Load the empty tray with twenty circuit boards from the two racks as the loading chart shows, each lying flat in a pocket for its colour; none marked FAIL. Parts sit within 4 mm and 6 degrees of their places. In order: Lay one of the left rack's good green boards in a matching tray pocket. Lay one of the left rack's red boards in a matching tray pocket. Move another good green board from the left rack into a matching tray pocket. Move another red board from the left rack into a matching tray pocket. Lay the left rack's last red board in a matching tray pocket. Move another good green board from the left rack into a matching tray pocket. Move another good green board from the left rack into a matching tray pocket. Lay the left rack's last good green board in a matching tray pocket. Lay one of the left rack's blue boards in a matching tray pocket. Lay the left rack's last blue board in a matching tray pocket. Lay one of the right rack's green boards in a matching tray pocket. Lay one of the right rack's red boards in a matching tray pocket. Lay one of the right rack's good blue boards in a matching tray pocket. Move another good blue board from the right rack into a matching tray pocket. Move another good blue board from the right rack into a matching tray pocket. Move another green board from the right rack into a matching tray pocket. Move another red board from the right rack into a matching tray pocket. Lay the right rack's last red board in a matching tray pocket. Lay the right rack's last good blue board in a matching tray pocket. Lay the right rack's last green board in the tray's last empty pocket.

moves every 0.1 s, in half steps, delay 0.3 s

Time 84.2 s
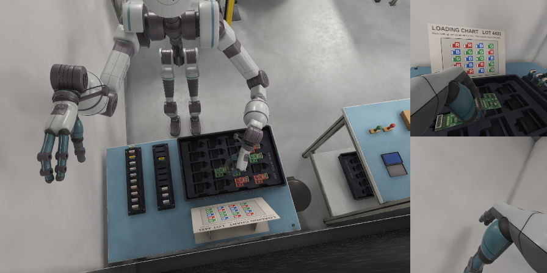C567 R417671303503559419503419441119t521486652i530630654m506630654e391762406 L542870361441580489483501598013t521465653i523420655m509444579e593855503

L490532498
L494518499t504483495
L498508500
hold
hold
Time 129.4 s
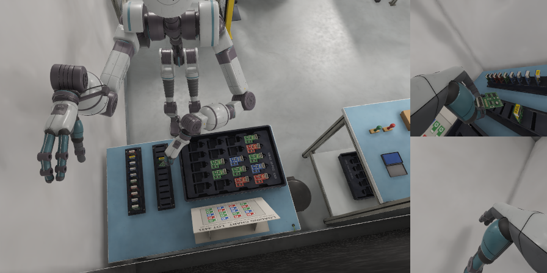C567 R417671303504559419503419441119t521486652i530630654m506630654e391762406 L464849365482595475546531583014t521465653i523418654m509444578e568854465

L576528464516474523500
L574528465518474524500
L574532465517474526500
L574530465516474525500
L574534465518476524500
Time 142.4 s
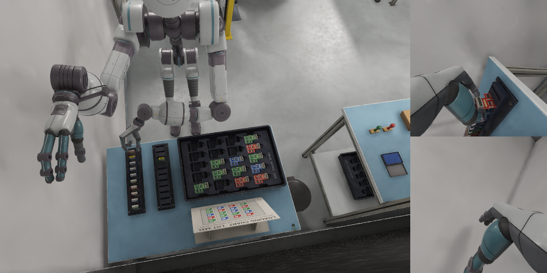C567 R417671303503559419503419441119t521486652i530630654m506630654e391763406 L400873391512569429599500516020t521470653i522413655m509446593e530852447

Lt500497499i500505499
Lt501490497i502513497m500500497
Lt502484495i503520494m500501496
R500500500 L500498500t502482495i503520494m500500496
L500492500t502481495i503520494m500500496
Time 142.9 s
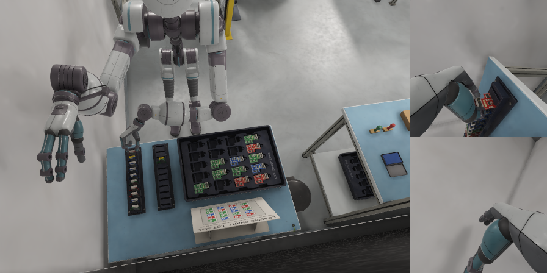C567 R417671303503559419503419441119t521486652i530630654m506630654e391763406 L400873390512569428599500516014t521465654i523417655m509446593e530853447

L500480500m500500496
L500460500m500500496
L500444500m500500496
L500422502
L504408503m500500496e490464466
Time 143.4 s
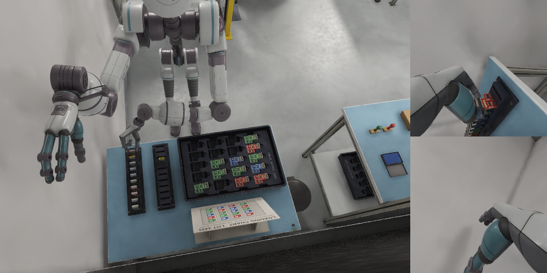C567 R417671303503559419503419441119t521486652i530630654m506630654e391763406 L400871390511569428599500516012t522465653i523419655m509446587e530852447

L524404505502496502500e506464469
L548414507505492505500
L577442511510486512500m500499498
L597468513515480519500
L606490512518478524500
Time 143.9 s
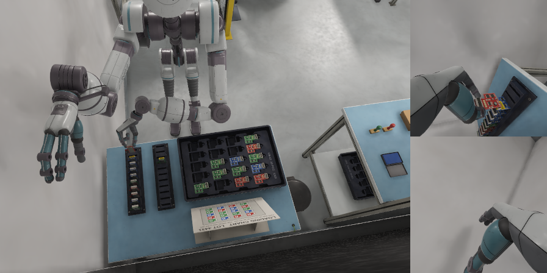C567 R417671303503559419503419441119t521486652i530630654m506630654e391762406 L402850391511569429599501517012t521465653i523419655m509445581e529845440

L604498510518476524500
L604504512518474524500e584528561
L604504512516474523500e584524563
L604504512516474523500e583520569
L603504514518474524500
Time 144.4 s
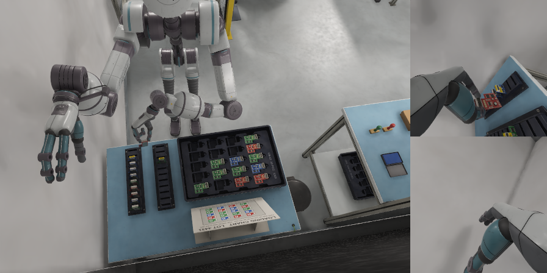C567 R417671303504559419503419441119t521486652i530630654m506630654e391763406 L426842395509580440593515533013t521465653i523419655m509444579e547849449

L604504512518474524500
L604508512518476524500
L602510511516476523500
L602512511516474523500
L604514512518474524500
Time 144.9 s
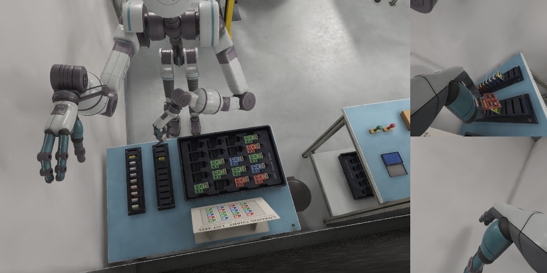C567 R417671303504559419503419441119t521486652i530630654m506630654e391762406 L453843399501589455578527557013t521465653i523419655m509444579e570854467

L603516514518476524500
L603518514518476524500e582470595
L602520511518476524500e579462597
L602522511516476523500e573458597
L601524513516476523500e566454600
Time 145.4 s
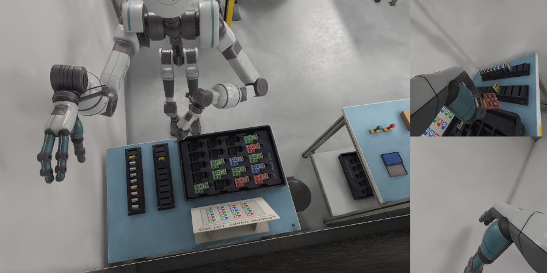C567 R417671303504559419503419441119t521486652i530630654m506630654e391763406 L480847403488594469556532577013t521465653i523419655m509444579e591853492

L601526513518476524500
L604526512518474524500
L603530514518474524500
L601530515516476523500
L599530513516476523500
